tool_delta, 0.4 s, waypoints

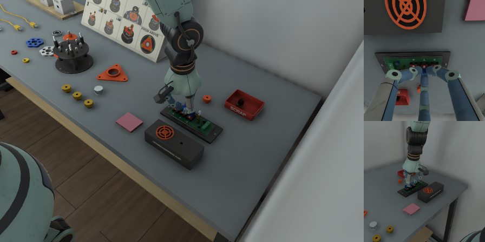R 41 518 546, 10 99 12, -37 -8 92, 11, tips 0 -14 146, 12 6 146, -12 7 146. Base. Camera 565, 5 73 69, 100 -7 0

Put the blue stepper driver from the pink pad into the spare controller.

R501500500500500500508t500495501i503502500m497501500 B500500500
